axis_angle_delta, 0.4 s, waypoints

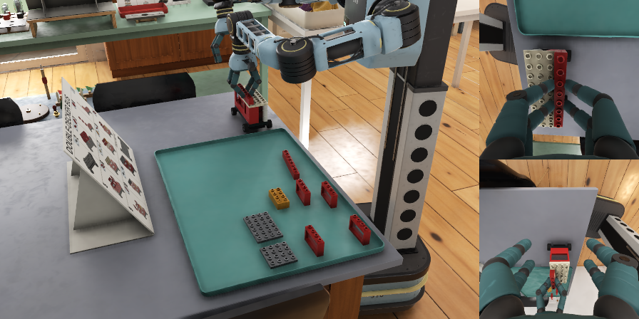R 471 -241 918, -8 34 -94, -97 -22 1, 80, tips 19 -48 131, 19 48 131, -19 48 131, -19 -48 131. L 445 -22 880, -4 -2 -100, 97 23 -4, 9, tips 19 13 130, 19 -12 131, -19 -12 130, -19 12 130. Base. Camera 574 1417 1510, -6 -85 -52, -100 9 -3

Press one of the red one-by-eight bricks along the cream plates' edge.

right position: 0.0 0.0 0.0; rotation: -0.98 0.20 0.00 0.1; gripper: 8.0; thumb: 0.0 0.0 0.0; index: 0.0 0.0 0.0; middle: 0.0 0.0 0.0; ring: 0.0 0.0 0.0
left position: -0.1 0.1 -0.5; rotation: -0.64 -0.15 -0.76 0.5; gripper: 0.0; thumb: 0.0 -2.0 -1.0; index: -0.1 3.5 -2.4; middle: -0.1 3.4 -2.2; ring: -0.1 -3.3 -2.1
base: 0.0 0.0 0.0
